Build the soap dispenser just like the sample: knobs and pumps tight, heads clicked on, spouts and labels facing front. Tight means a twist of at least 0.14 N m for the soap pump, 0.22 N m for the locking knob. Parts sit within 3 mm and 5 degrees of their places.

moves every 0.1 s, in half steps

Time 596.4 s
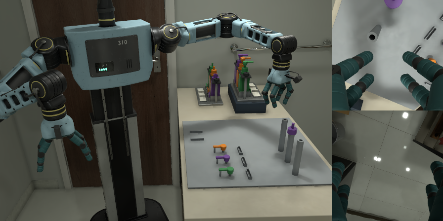C525 R424620428500600500594500534112t519434631i519566631m481566631r481434631e362593464 L603624519499600500415499447038t519528631i519473631m481472631r481527631e564561586

L521500442499458497500
L522500440500458500500
L524500439500456500500
L528508434501456498500
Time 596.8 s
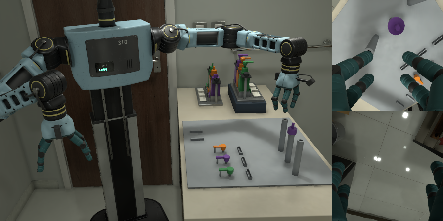C525 R424620428500600500594500534112t519434631i519566631m481566631r481434631e362593464 L607624510498600500429499430038t519528631i519473631m481472631r481527631e567571575

L534516432499458497500
L527530442501466498500
L519540458501476498500
L507544477
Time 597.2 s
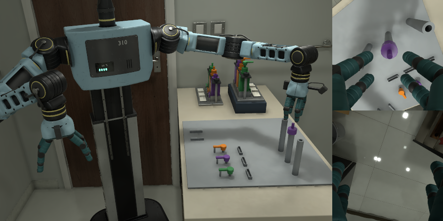C525 R424620428500600500594500534112t519434631i519566631m481566631r481434631e362593464 L612629500498600500445499416038t519528631i519473631m481472631r481527631e567580561

L501538492
L498524499
L497510501499500497500
hold
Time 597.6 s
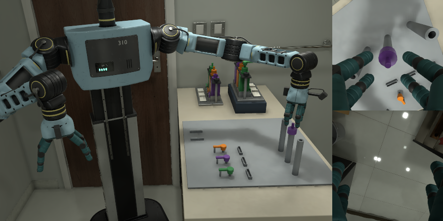C525 R424620428500600500594500534112t519434631i519566631m481566631r481434631e362593464 L613634499499600500447499415038t519528631i519473631m481472631r481527631e567581559

L497500501
hold
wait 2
L497504503t500496500i500504500m500504500r500495500
L497512503
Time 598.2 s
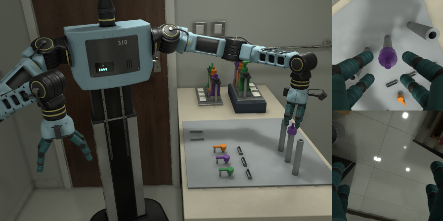C525 R424620428500600500594500534112t519434631i519566631m481566631r481434631e362593464 L613635499499600500447500415035t519526631i519474631m481474631r481526631e567582560

L497520503499500497500t500496500i500504500m500504500
L497526501t500500501i500501500m500501500r500499500
L496528500t500496500i500506499m500506499r500494499
L496528500t500498500i500501500m500502500r500499500
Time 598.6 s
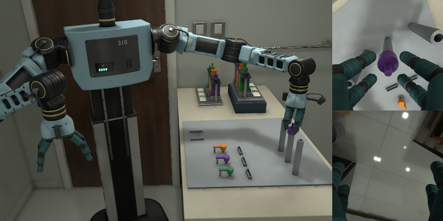C525 R424620428500600500594500534112t519434631i519566631m481566631r481434631e362593464 L613639499500600500447500415030t519524631i519477631m481476631r481522631e566583560

L496524500t500495499i500507499m500507499r500493499
L497520501t500501500i500499501m500500501r500501501
Lm500499501
Lt500502501r500503501
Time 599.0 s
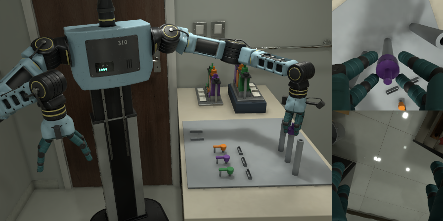C525 R424620428500600500594500534112t519434631i519566631m481566631r481434631e362593464 L613643499500600500447500415027t519522631i519479631m481479631r481520631e566584560

Lr500502500
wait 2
Lt500494500i500505500m500505500r500495500
hold
Lt500494500i500505500m500505500
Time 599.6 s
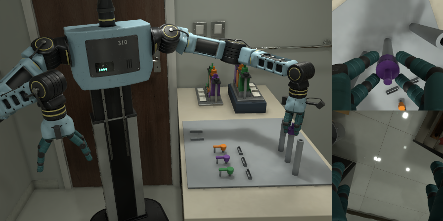C525 R424620428500600500594500534112t519434631i519566631m481566631r481434631e362593464 L613643499500600499447500415019t519518632i519482631m481482631r481518631e566584560

Lt500494500i500505500m500505500r500495500
Lt500494500i500505500m500505500r500495500
Lt500494500i500505500m500505500r500495500
Lt500498500i500506500m500505500r500495500
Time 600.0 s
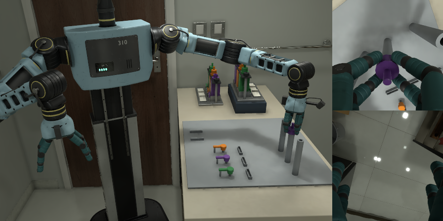C525 R424620428500600500594500534112t519434631i519566631m481566631r481434631e362593464 L613643499500600499447500415011t519512632i519486632m481486632r481514631e566584560

Lt500497498i500504498m500504498r500497498
Lt500493497i500509496m500509496r500491496
Lt500489495i500514493m500514493r500486493
Li500515494m500515494r500486494
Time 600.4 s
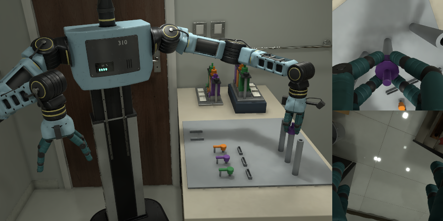C525 R424620428500600500594500534112t519434631i519566631m481566631r481434631e362593464 L613643499500600499447500415005t519510630i519488630m481488630r481512630e566584560

Lm500514494
Li500513494
Lm500512495
hold
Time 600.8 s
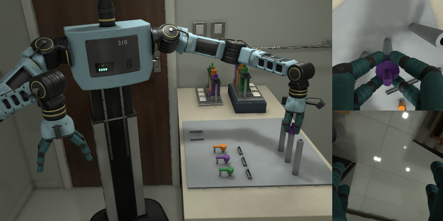C525 R424620428500600500594500534112t519434631i519566631m481566631r481434631e362593464 L613643499500600499447500415004t519510630i519489630m481489630r481511630e566584560

hold
L497490501
L497482503
L497468503
L497458503
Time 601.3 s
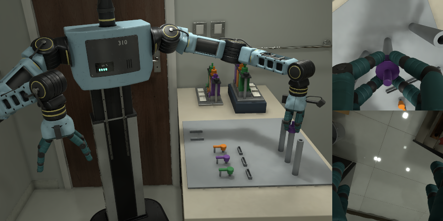C525 R424620428500600500594500534112t519434631i519566631m481566631r481434631e362593464 L613640499500600499447500415004t519510630i519489630m481489630r481511630e566583560

L497446503
L497438503
L497424503
L495416502e505474493
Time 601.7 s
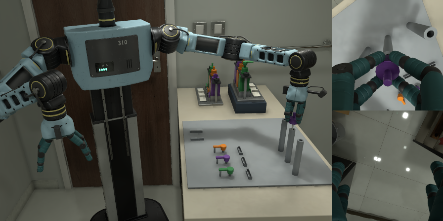C525 R424620428500600500594500534112t519434631i519566631m481566631r481434631e362593464 L613632499501600499447500415004t519509630i519489630m481489630r481511630e567581561

L495408502
L495406502
L497406503
L497406503
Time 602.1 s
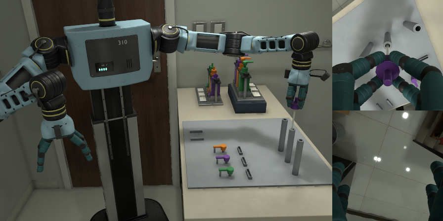C525 R424620428500600500594500534112t519434631i519566631m481566631r481434631e362593464 L612615499501600499447500415004t519509630i519489630m481490630r481511630e567576560

L491414512502494501500
L481424525502490501500
L471448546500480500500
L461468564500474500500
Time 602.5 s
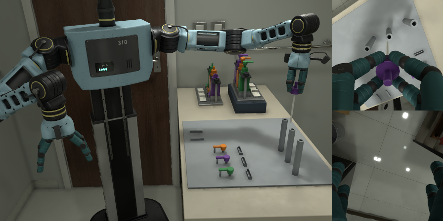C525 R424620428500600500594500534112t519434631i519566631m481566631r481434631e362593464 L611602502501600500452500412004t519509630i519489630m481490630r481511630e568573561

L454482577500470500500
L452488582500468500500
L451490584501466503500
L453492585501466503500e466432601
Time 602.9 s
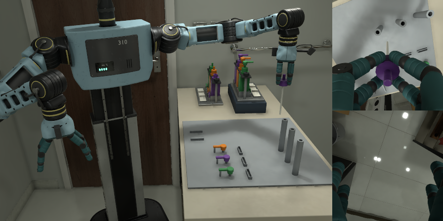C525 R424620429500600500594500534112t519434631i519566631m481566631r481434631e362593464 L604600515502600499468500405004t519509630i519490630m481490630r481511630e566565580

L457494586501464503500e459434593
L461496588499464502500i501511495m501511495r501488495
L464498589499464504500
L466500590499464504500t498493497i501511495m501511495r501489495
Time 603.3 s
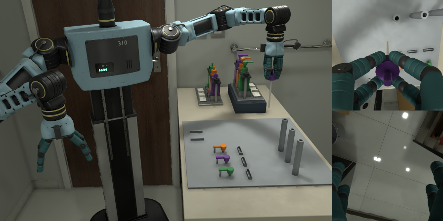C525 R424620428500600500594500534112t519434631i519566631m481566631r481434631e362593464 L597599529502600500488500401003t519509630i519490630m481490630r481511630e558554595

L468500591499464504500i501511495m501511495r501489495
L468500591501466503500i501511495m501511495r501489495
L468500586501468503500t499493497i501511495m501511495r501489495
L472500577502470501500i501511495m501511495r501489495
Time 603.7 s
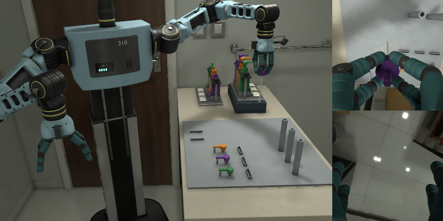C525 R424620428500600500594500534112t519434631i519566631m481566631r481434631e362593464 L592599544501600500508500400003t519509630i519490630m481490630r481511630e547547607

L477500564500474500500i501511495m501512495r501489495
L481498553500480500500i501511495m501512495r501489495
L484498539499484502500i501511495m501511494r501489495
L488498530501488503500t499496499i502507498m502507497r502493498
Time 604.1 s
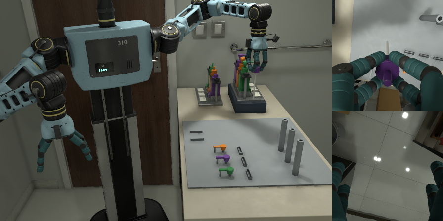C525 R424620428500600500594500534112t519434631i519566631m481566631r481434631e362593464 L590599553501600499520499402003t519509630i519490630m481490630r481511630e540544613

L491500518i502507498m502507497r502493498
Li502507497m502507497r502493497
Lt499495498i502507497m502507497r502492497
Li502507497m502507497r502492497
Li502507497m502507497r502492497
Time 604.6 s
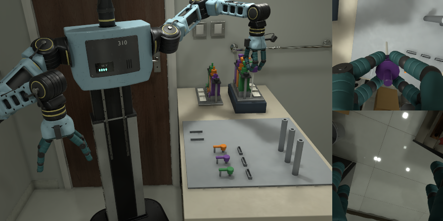C525 R424620428500600500594500534112t519434631i519566631m481566631r481434631e362593464 L588600556500600500524500403004t519509631i519490630m481489630r481511630e538544614

Li502507497m502508497r502492497
Li502507497m502508497r502492497 B500500503
Li502507497m502508497r502492497 B500500513
Li502507497m502508497r502492497 B499500527
Li502507497m502508497r502492497 B498499542
